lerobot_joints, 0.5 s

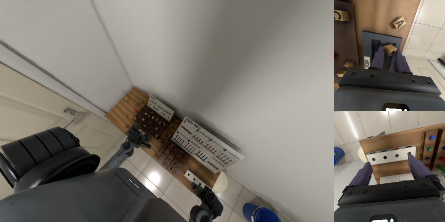R joints -47 -6 2 125 13 -78 -18, 159 -259 139, 0 0 -100, 0 100 0, 94. L joints -41 -6 3 107 5 -65 78, 155 246 42, 0 0 -100, -100 1 0, 30. Torso joints 663. Base. Head 37 69. Camera 204 34 970, 29 22 -93, 60 -80 0
{"right_j1.pos": -46.5, "right_j2.pos": -6.0, "right_j3.pos": 2.1, "right_j4.pos": 125.1, "right_j5.pos": 12.6, "right_j6.pos": -78.1, "right_j7.pos": -18.2, "right_grip.pos": 100, "left_j1.pos": -41.0, "left_j2.pos": -6.2, "left_j3.pos": 3.4, "left_j4.pos": 106.5, "left_j5.pos": 5.1, "left_j6.pos": -65.0, "left_j7.pos": 78.0, "left_grip.pos": 32, "t1.pos": 663.1, "forward.pos": 0.0, "left.pos": 0.0, "turn_left.pos": 0.0, "pan.pos": 37.0, "tilt.pos": 68.8}

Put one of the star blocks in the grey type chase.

{"right_j1.pos": -46.6, "right_j2.pos": -6.1, "right_j3.pos": 2.2, "right_j4.pos": 125.1, "right_j5.pos": 12.6, "right_j6.pos": -78.0, "right_j7.pos": -18.3, "right_grip.pos": 100, "left_j1.pos": -31.0, "left_j2.pos": 1.7, "left_j3.pos": -13.2, "left_j4.pos": 103.4, "left_j5.pos": 20.6, "left_j6.pos": -79.3, "left_j7.pos": 81.8, "left_grip.pos": 26, "t1.pos": 663.1, "forward.pos": -0.1, "left.pos": -0.1, "turn_left.pos": 0.0, "pan.pos": 36.9, "tilt.pos": 68.8}
